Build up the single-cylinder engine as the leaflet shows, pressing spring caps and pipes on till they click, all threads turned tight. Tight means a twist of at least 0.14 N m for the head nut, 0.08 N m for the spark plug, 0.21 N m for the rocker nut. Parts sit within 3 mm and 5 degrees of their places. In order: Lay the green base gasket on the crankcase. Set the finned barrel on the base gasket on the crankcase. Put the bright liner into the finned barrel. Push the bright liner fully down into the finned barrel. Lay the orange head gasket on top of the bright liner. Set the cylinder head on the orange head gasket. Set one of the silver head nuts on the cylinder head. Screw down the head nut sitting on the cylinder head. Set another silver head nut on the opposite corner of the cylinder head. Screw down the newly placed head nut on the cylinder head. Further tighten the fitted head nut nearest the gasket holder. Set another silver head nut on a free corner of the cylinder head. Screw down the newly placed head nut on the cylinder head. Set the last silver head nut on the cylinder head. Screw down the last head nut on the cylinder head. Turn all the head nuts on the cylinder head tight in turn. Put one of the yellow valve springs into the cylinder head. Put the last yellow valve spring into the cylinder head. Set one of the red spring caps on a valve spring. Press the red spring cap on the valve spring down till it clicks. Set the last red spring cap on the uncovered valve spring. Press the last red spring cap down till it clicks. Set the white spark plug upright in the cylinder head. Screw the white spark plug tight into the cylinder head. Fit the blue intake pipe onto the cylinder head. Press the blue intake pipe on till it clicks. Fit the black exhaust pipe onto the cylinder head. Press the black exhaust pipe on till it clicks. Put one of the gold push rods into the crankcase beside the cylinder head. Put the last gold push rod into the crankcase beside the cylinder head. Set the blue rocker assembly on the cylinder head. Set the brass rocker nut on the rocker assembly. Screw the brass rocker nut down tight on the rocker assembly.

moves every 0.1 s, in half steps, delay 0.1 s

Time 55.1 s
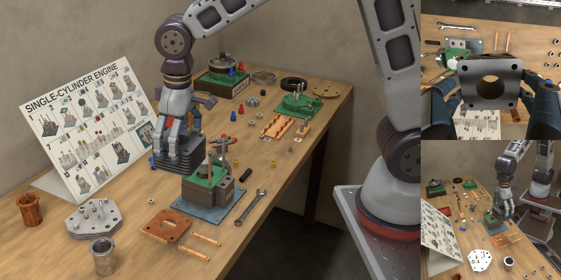C531 R489630468499600499456499410089t518446647i518552647m482552647r482446647e572523451

R550474600501512498500
R541486584503510499500
R527508553
R513524524
R501520506501500498500
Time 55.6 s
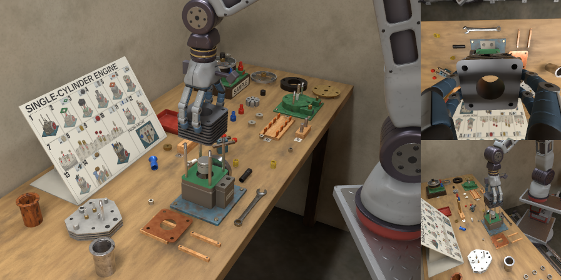C531 R498629486499600500450499414089t518446647i518552647m482552647r482446647e576521456

hold
R500494500
hold
hold
R501504498
R503512499498502499500
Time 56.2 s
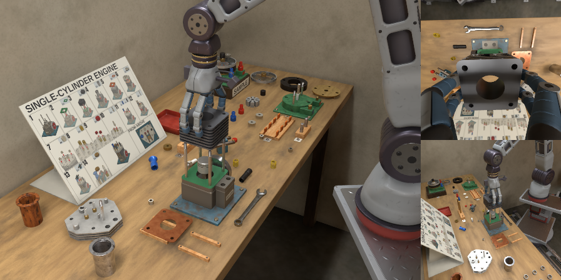C531 R499632486500600500450500414089t518446647i518552647m482552647r482446647e575522456

R502516501
R501514503
R500506500
hold
hold
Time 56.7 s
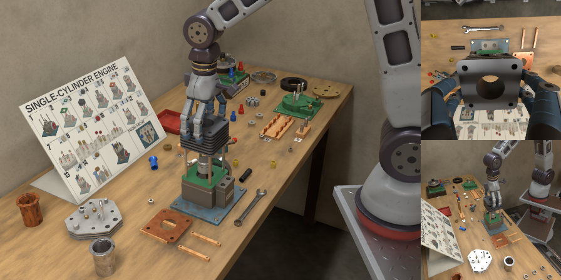C531 R499636486500600499449499414089t518446647i518552647m482552647r482446647e573523457

R500494500
R500496500
R500510500
R500528500
R500544500
R500552500
R500556500
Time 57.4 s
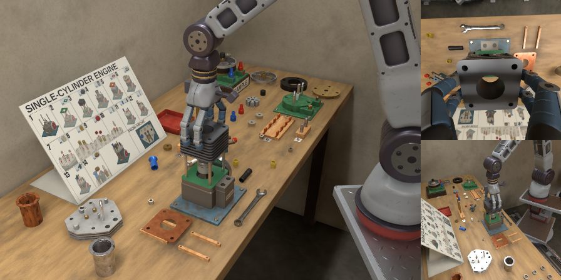C531 R499645486500600499449499414089t518446647i518552647m482552647r482446647e568525459

R500556500
R500550500
R500542500
R502530501
R502518501
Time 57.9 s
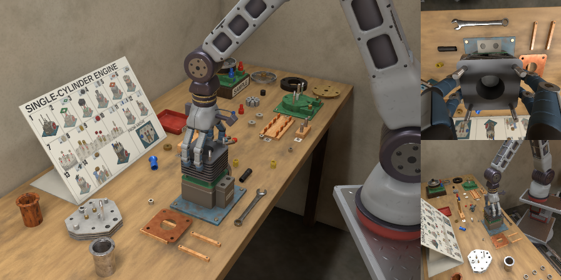C531 R499659486500600499449499414089t518446647i518552647m482552647r482446647e561529462

R500506500
hold
R500496500
hold
R500500500t500524499i500464495m500464495r500536496
Rt500508500i500487500m500488500r500513500
Rt500499500i500500501m500500501r500500501
Ri500501500m500501500r500499500
Rt500499500
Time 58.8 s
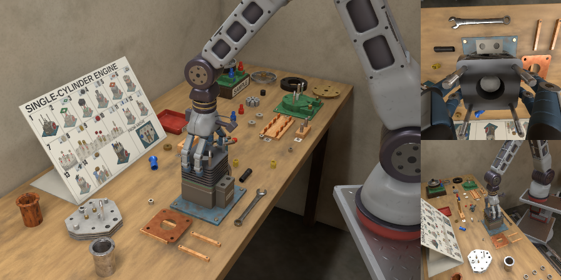C531 R499660486500600499449499414094t518444647i518554647m482554647r482444647e560529462

Ri500501500m500501500r500499500
Rt500498500i500502500m500502500r500498500
Rt500493500i500506500m500507500r500494500
Rt500494500m500506500
Rt500497500m500504500r500497500
Rt500501500
Rr500501500
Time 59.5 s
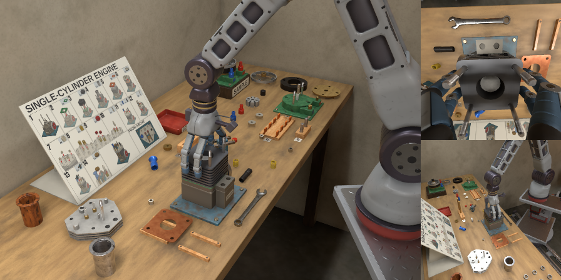C531 R499660486500600499449499414104t518439647i518560647m482560647r482439647e560529462

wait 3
R500478500t500504500i500497500m500498500r500503500
R500452500t500507500i500494500m500494500r500506500
R500412500t500510500i500490500m500491500r500509500
R499390497t500510500i500489500m500489500r500511500
R488392482i500488500m500489500r500512500
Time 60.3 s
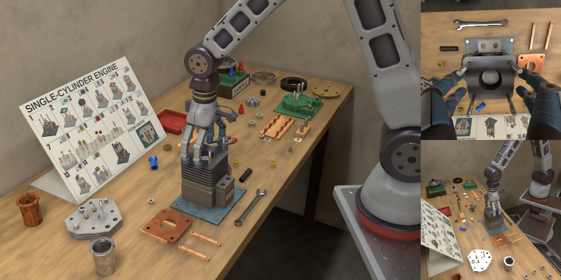C531 R499644486500600500449499414086t518449647i518551647m482552647r482448647e569524459

R471420465t500505500i500488500m500489500r500512500
R444464437t500504500i500495500m500490500r500505500
R425504414t500505500i500495500m500496500r500505500
R415536402t500507500m500496500r500504500
R417546402t500502500i500490499m500491499r500510499
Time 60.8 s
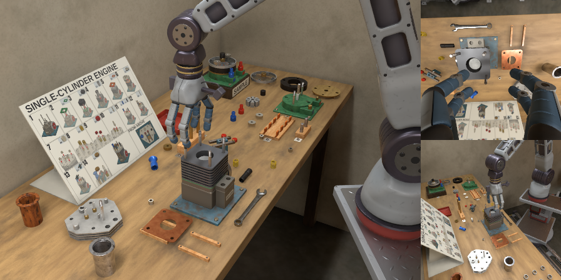C531 R486636472500600500449500414069t518456647i518541647m482541647r482458647e563526453

R417552402t500520497i500466492m500466492r500534492
R418550404t500502500i500501500m500500499r500500501
R416550403i500508501m500508501r500493501
R416550403r500482503
R418552404
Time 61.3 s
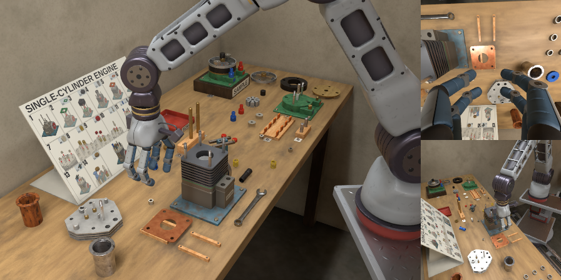C531 R462650444501600500449500414058t518462646i518536647m482536647r482464647e543538444

R418552407
R423552410
R431554421
R454554447
R478550475
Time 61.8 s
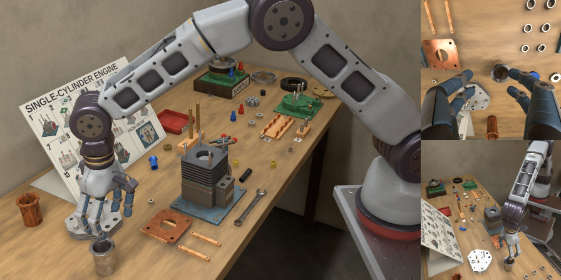C531 R444662424501600500449500414062t518461647i518539647m482539647r482461647e526556433

R493528495
hold
hold
hold
hold
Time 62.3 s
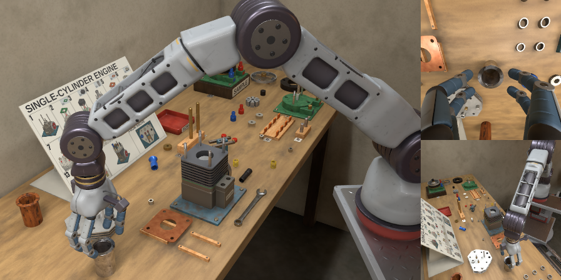C531 R443667422500600500449500414062t518461647i518539647m482539647r482461647e524558433

R500520500500498500500
R500538500
R500548500
R500538500
R500524500
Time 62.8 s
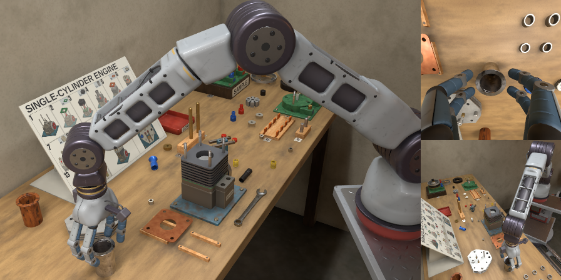C531 R443676422500600500450500414062t518461647i518539647m482539647r482461647e522561432

R500510500
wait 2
Rt500502500i500498500m500498500r500502500
Rt500505500i500495500m500495500r500505500
hold
Rt500505500i500495500m500495500r500505500
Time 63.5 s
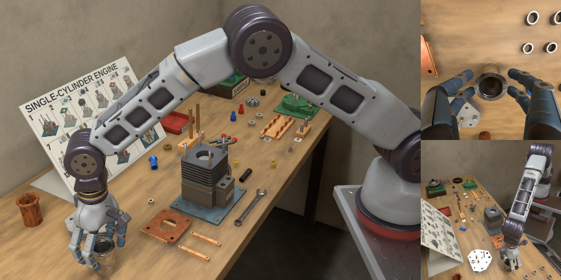C531 R443677422500600500450500414056t518464647i518536647m482536647r482463647e521562432

Rt500505500i500495500m500495500r500505500
Rt500505500i500495500m500495500r500505500
Rt500505500i500495500m500495500r500505500
Rt500505500i500495500m500495500r500505500
Rt500505500i500495500m500494500r500505500
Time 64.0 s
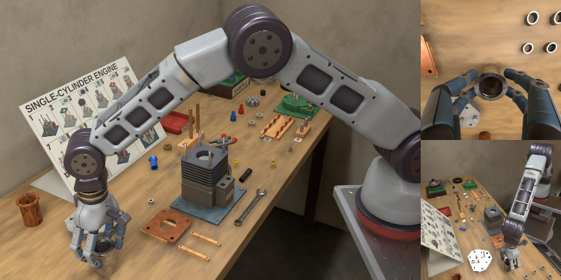C531 R443677422500600500450500414041t518472647i518529647m482529647r482471647e521562432

Rt500505500i500495500m500494500r500505500
Rt500505500i500495500m500494500r500505500
Rt500505500i500495500m500494500r500505500
Rt500499500i500495500m500494500r500505500
Rt500499500i500499500m500499500r500505500
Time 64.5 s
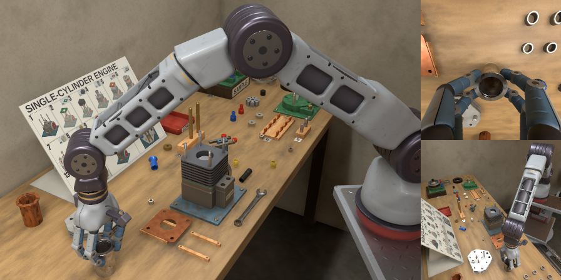C531 R443677422500600500450500414031t519477647i518524647m482523647r482477647e521562432

Rt500508498i500491497m500490497r500509497
Rt500521492i500475489m500474488r500526489
Rt500527488i500466483m500465482r500534483
Rt500525489
Rt499523490r500531485
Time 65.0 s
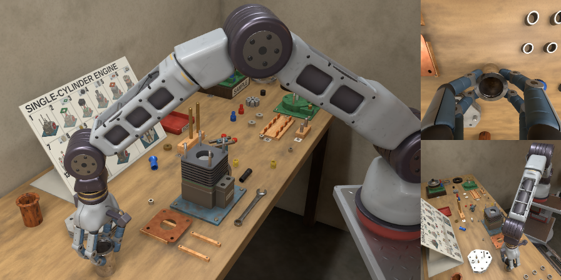C531 R443677422500600500450500414026t519480646i518521646m482521646r482480646e521562432

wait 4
R500496500
hold
hold
hold
R500478500
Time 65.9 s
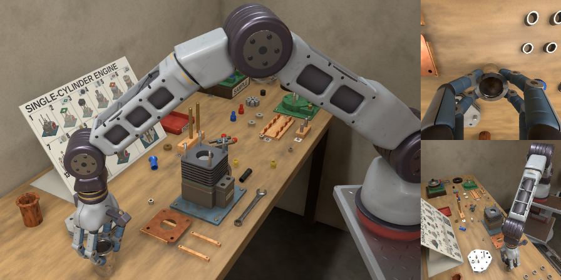C531 R443677422500600500450500414026t519480646i518521646m482520646r482481646e521562432

R503456502
R517438521
R537434545t499526488i500463481m500463480r500534482
R557428569t499529486i500459477m500459476r500538478
R571428581t499531484i500456473m500456473r500541475
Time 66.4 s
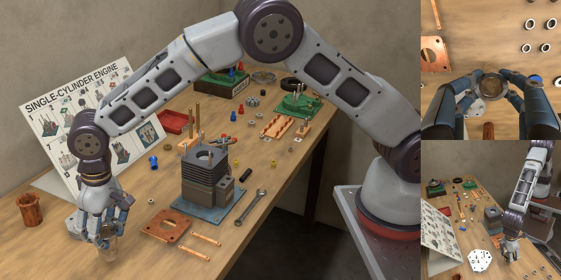C531 R448664429500600500450500414026t519480646i518521646m482520646r482481646e530550437

R575428588500500500500
R575428588i500456474
R575428588500500500500
R577428590
R577428590
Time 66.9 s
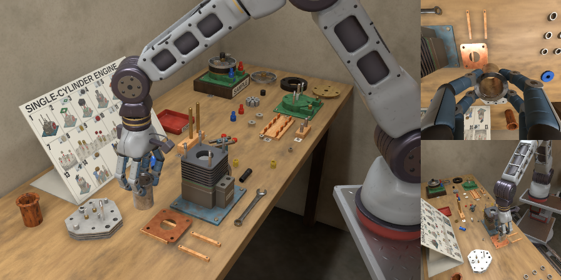C531 R470644453499600499450498414025t519480646i518521646m482519646r482481645e551532448

R575428588
R575428588498500499500
R575432588
R575446588
R570468585
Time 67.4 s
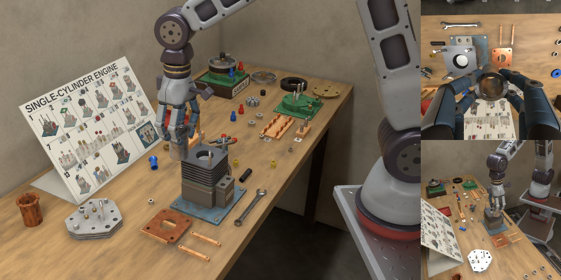C531 R489627476499600498450497414025t519480646i518521646m482519646r482481645e572523454

R557516569
R539560546
R518576523
R506560509
R502532501
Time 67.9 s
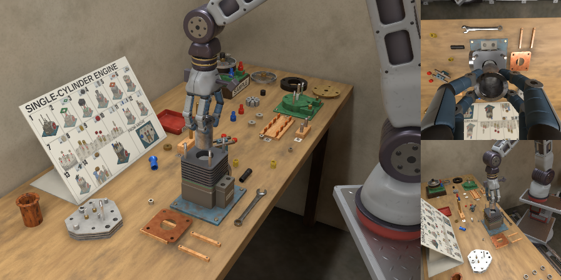C531 R499638487499600498450498414025t519480646i518521646m482519646r482481645e572523458

R500510500
hold
hold
hold
R501506498
R499514497
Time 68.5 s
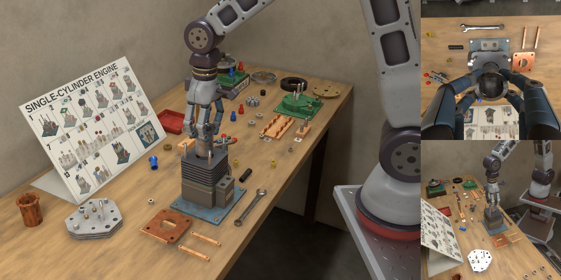C531 R499640487499600498450498414025t519480646i518521646m482519646r482481645e571524459

R499520497
R500518500i501456474m501457474r501541476
R500512500i501456474m501457474r501541476
Ri501456474m501457474r501541476
Ri501456474m501457474r501541476
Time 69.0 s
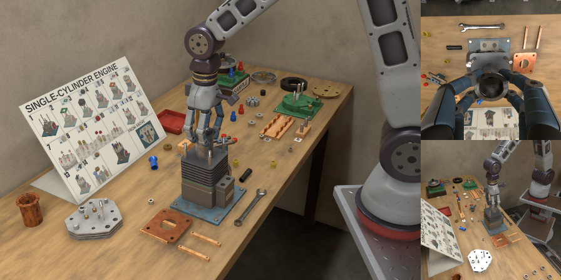C531 R499643486499600498450498414025t520480645i518521646m482519646r482481645e570524459

Ri501456474m501457474r501541476
R500508500i501456473m501457473r501541475
R500520500i501456473m501457473r501541475
R500534500i501456474m501457474r502541476
R500544500i502457474m502457473r502541475
R503548499
R503552499
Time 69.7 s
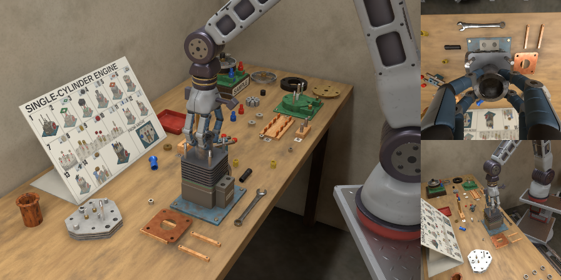C531 R498648486499600498450498414023t520481645i518520645m482519646r482481645e567525460

R503548499
R500534500
hold
hold
hold
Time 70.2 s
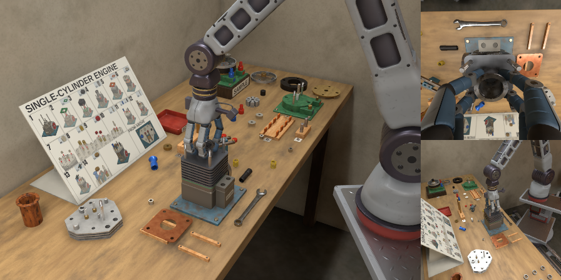C531 R498652486499600498450498414023t520481645i518520645m482519646r482481645e565527461

R500508500t499516494i500476491m500476490r500524491
R500502500t500499500i500499500m500499500r500501500
R500500500i500500501m500501500r500500501
Ri500501500r500500499
Rt499500500
Ri500500499m500500499r500500499
Rt499495500i500503500m500504500r500496500
R500498500t499489500i500509500m500510500r500490500
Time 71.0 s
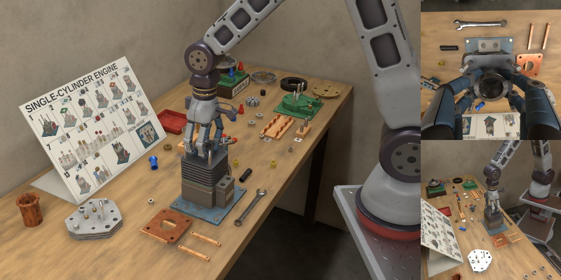C531 R498652486499600498450498414032t520476646i518524646m482524646r482476646e565527461

R500484500t498484500i500515500m500515500r500485500
R503468499t498488501i500512501m500512501r500488501
R503460499t499495501i500506501m500506501r500494501
R501462498
R500476500
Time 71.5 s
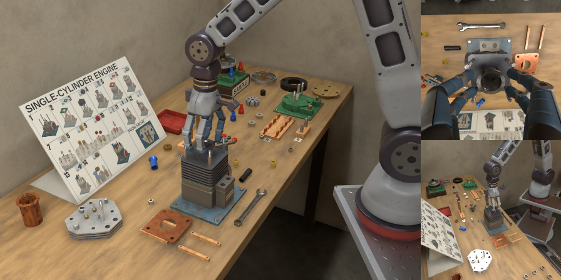C531 R499645486499600498450498414057t518463646i518537647m482536647r482464647e569525459

hold
R500500500
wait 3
R500502500
hold
R500502500
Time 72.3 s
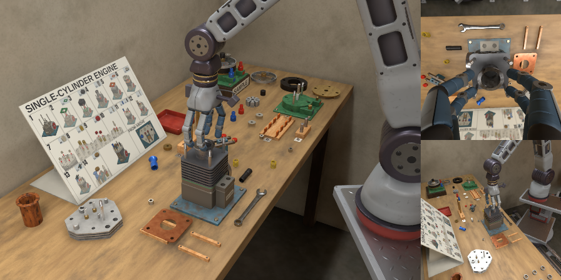C531 R499644486499600498450498414056t518464647i518536647m482536647r482464647e570524459

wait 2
Rt500503500i500496500m500496500r500504500
Rt500507500i500493500m500492500r500507500
Rt500510500i500490500m500489500r500510500
Rt500511500i500489500m500488499r500511500
Rt500512500i500488500m500488499r500512500
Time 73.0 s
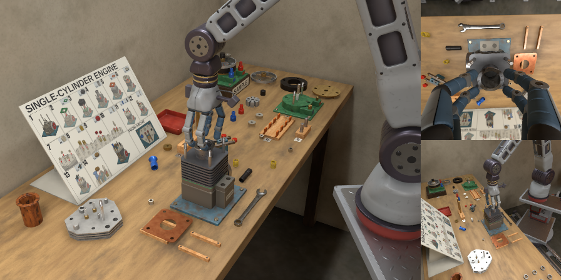C531 R499644486499600498450498414038t518473647i518527647m482527647r482473647e569524459

Rt500503500i500498500m500497499r500502500
Rt500513496i500481494m500480494r500519494
Rt500501500i500498500m500499500r500502500
Rt500504500i500496500m500497501r500504500
Rt500513495i500482493m500483493r500518493
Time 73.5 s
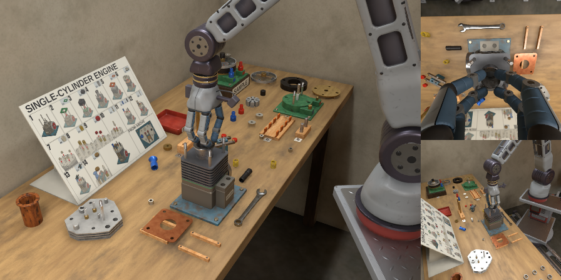C531 R499644486499600498450498414017t518483646i518516646m482515645r482484646e570524459

Rt500499501i500501501m500501501r500499501
Rt500505498i500492497m500492497r500508497
Rt500493503i500510504m500510504r500490504
hold
Rt500496502r500493503
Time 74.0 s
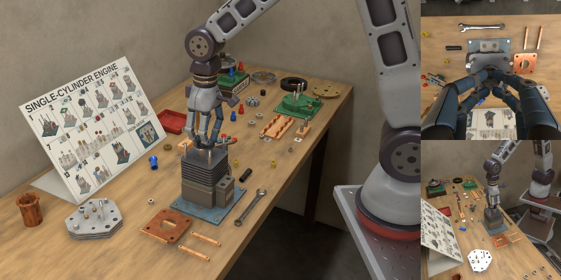C531 R499644486499600498450498414011t518486645i518513645m482513646r482486646e569524459

Rr500497501
hold
R500506500
R500514500
R500522500
R500528500
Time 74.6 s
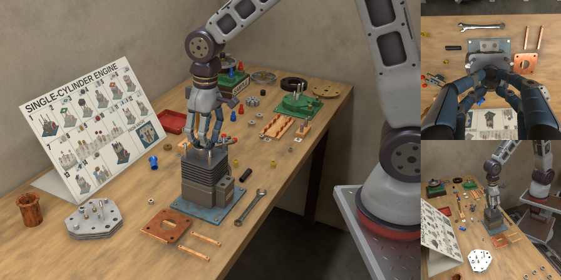C531 R499645486499600498450498414015t519485646i518516646m482516646r482484647e569525459

R498536499t500499501
R498544499i500501501
R498546499t500498501
R498546499t499498502
R498544499i500502502r500499501
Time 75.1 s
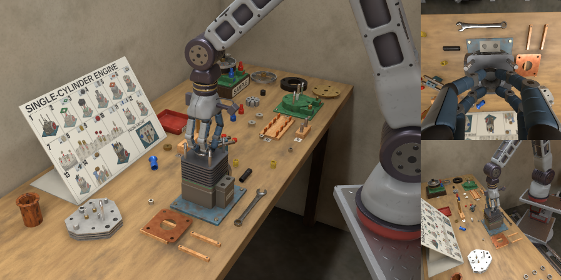C531 R499650486500600498450498414014t519485646i518515646m482516646r482484646e565526461

R498542499m500502501
R498536499t499497502i500503502
R498536499t499496502r500498502
Ri500503502
Rt499495503
Ri500504502r500497502
Rt499494503
hold
R498540499m500502502r500496503
R498546499t499493504
R498550499i500505503
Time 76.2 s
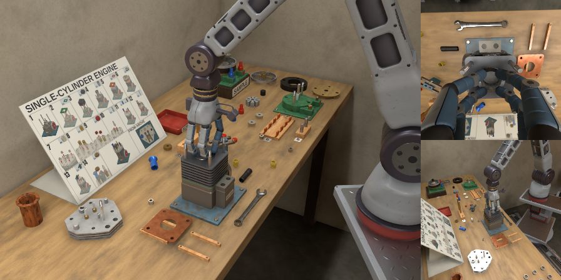C531 R499652486499600499450499414014t519486646i518516646m482516646r482485646e564527461

Rt499492504m500503502r500495503
R497502501500500500500t499491504
Ri500505503
Rm500501501
R500508500t501502499i500499499m500499499r500501499
Ri500498498m500498499
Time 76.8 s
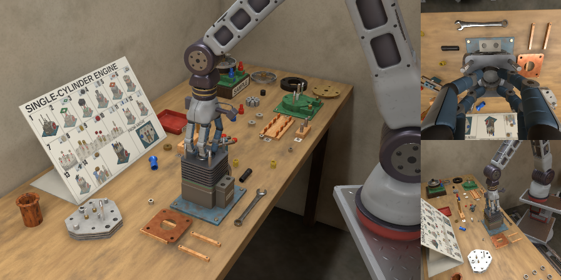C531 R499652486500600499449499414024t518479649i518520648m482518648r482481648e565527461

Rt501503499i500497498r500502499
R501502498t501503499r500501499
R502496497497500501500t501504499
R502494497496500502500
Rt500501499
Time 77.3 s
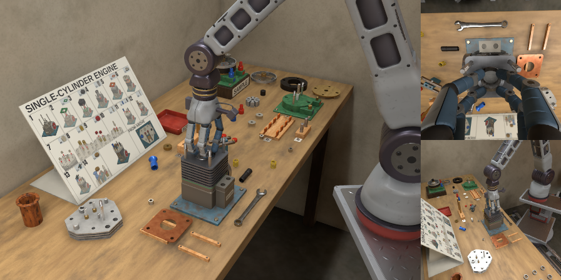C531 R499651486499600497450497414017t519484647i518517647m482517647r482483647e565526461

hold
hold
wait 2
R500480500t500497500i500503500m500503499r500497500
R500460500t500494500i500506500m500506499r500494500
R498440499t500491500i500509500m500509500r500491500
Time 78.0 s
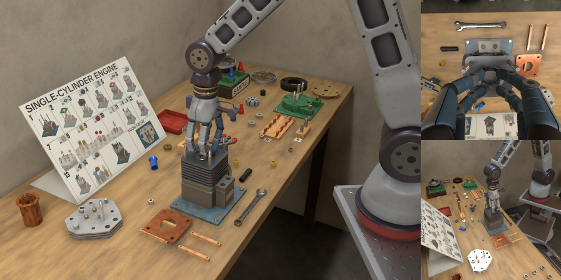C531 R499647486499600497450497414022t519481646i518519647m482519646r482481647e568525460

R495434497500508500500t500489500i500511500m500511500r500489500
R485446480500532500500t500488500i500512500m500512500r500488500
R470468462501558498500t500488500i500512500m500512500r500488500
R460482448499578497500t500489500i500512500m500513500r500488500
R455486445498588499500t500489500i500512500m500512500r500488500
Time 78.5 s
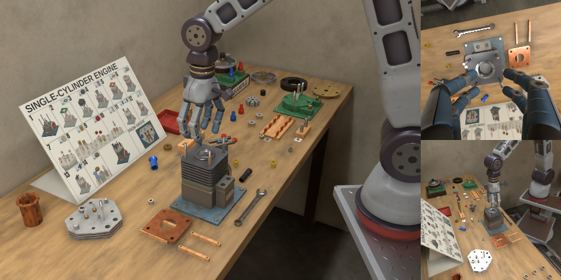C531 R494636480499600499422498437055t519464646i518535647m482535647r482465647e571523456

R457490443498592499500t500489500i500513500m500512500r500488500
R455494442500592500500t500488500i500513500m500512500r500488500
R455512442500590500500t500488500i500512500m500512500r500488500
R457538446498588499500t500488500i500512500m500512500r500488500
R463572452498576499500t500489500i500512500m500512500r500488500
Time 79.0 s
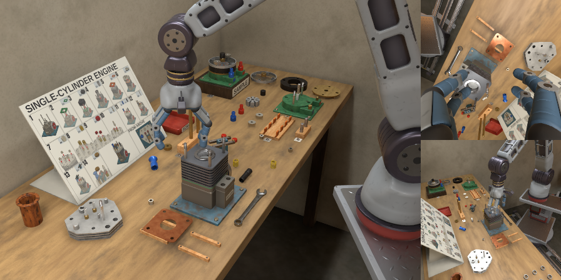C531 R483636466499600500400499506087t519448646i518551647m482551647r482449647e562526451

R468600461498562499500m500509500r500491500
R478618472500544500500
R487624484499530502500
R494622491499516502500
R496614495499508502500
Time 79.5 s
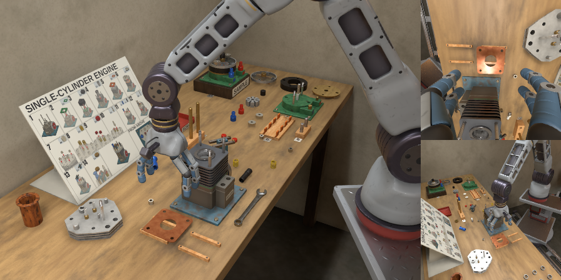C531 R477664459500600500412500548106t519439647i518561647m482561647r482439647e544538451

R499588497
R500558500
R499528502
hold
hold
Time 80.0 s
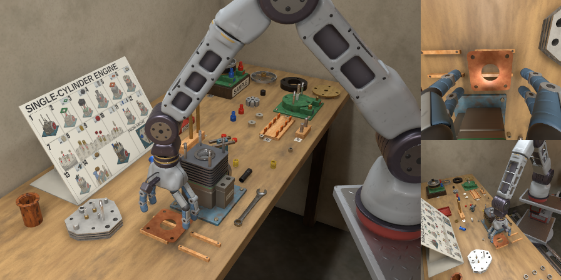C531 R477681458499600499413500550106t519439647i518561647m482561647r482439647e536544452

hold
hold
R499518497501500498500
R499538497
R499544497
R500532500
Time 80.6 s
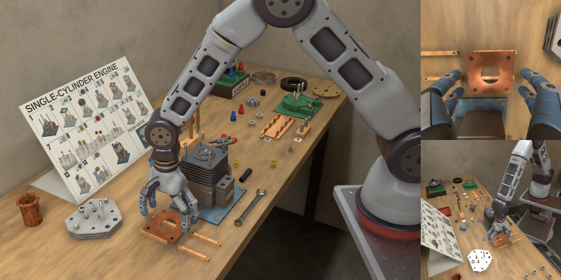C531 R476686458500600500413500550106t519439647i518561647m482561647r482439647e532548451

R498518499
hold
R500500500
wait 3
Rt500505500i500498500m500497500r500502500
Rt500506500i500496500m500496500r500504500
Rm500496500
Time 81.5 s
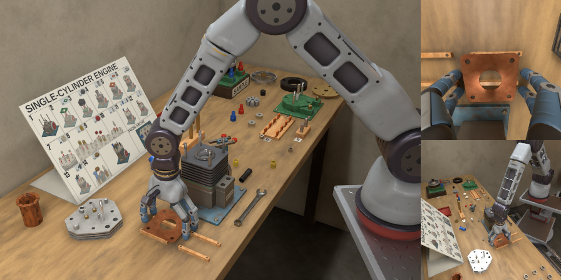C531 R476689458500600500413500550104t519441647i518561647m482560647r482439647e531549452

Ri500496500m500496500r500504500
Ri500496500m500496500r500504500
Ri500496500m500496500r500504500
Rt500502500i500496500m500496500r500504500
Rt500503500i500496500m500495500r500504500
Rt499500500i500499500m500499500r500501500
Rt500502501i500495501m500494501r500506501
Rm500495501
hold
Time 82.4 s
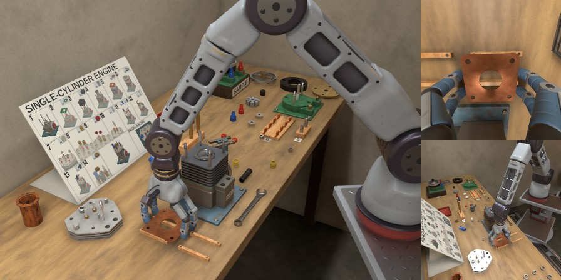C531 R476689458500600500413500550093t519445647i518554647m482554647r482445647e531549452

Ri500496500
Rr500505500
hold
R500490500m500496500
R500470500
R500444500
R500422500
R500410500
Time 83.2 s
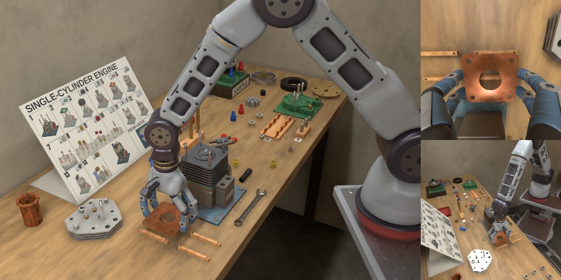C531 R476678458500600500413500550093t519445647i518554647m482554647r482445647e537543451

R500408500
R500410500
R502410501
R505410506
R511412515
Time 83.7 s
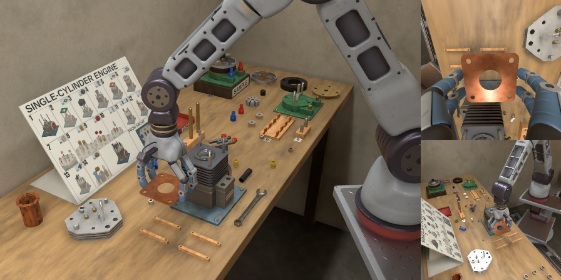C531 R477655458500600500413500549093t519445647i518554647m482554647r482445647e550533450

R521418526
R530428538
R538442551
R546458561
R551472567
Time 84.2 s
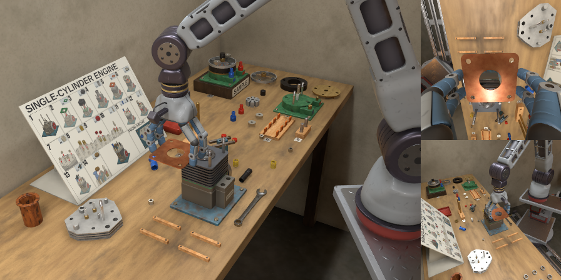C531 R486637471500600500413500550093t519445647i518554647m482554647r482445647e564526453

R553482571500502500500
R553492571
R553500568
R541512553
R524528531
